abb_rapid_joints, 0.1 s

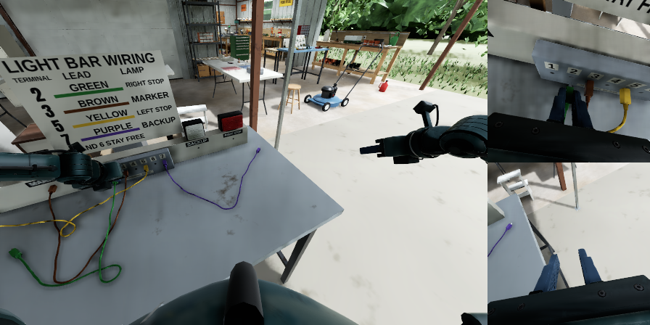R joints 114 84 -114 113 -110 44 29, 527 -391 177, 74 10 -67, 14 -99 0, 34. L joints -48 121 16 107 47 -41 -83, 515 453 58, 57 29 -77, 46 -89 0, 12. Torso joints 385. Base. Head 0 40. Camera 114 0 472, 77 0 -64, 0 -100 0
T_ROB_R: MoveAbsJ [114.0,84.1,-114.4,112.6,-109.6,44.3,29.2], vmax, fine, tool0;
T_ROB_R: g_MoveTo 33.7;
T_ROB_L: MoveAbsJ [-48.0,120.5,16.1,107.2,47.1,-41.2,-83.1], vmax, fine, tool0;
T_ROB_L: g_MoveTo 11.7;
Set_torso [384.5];
Set_base [0.0,0.0,0.0];
Set_head [-0.1,39.9];

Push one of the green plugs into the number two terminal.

T_ROB_L: MoveAbsJ [-47.4,120.7,15.8,107.1,47.9,-41.0,-83.8], vmax, fine, tool0;
T_ROB_L: g_MoveTo 0.0;
Set_base [0.0,-0.1,0.0];
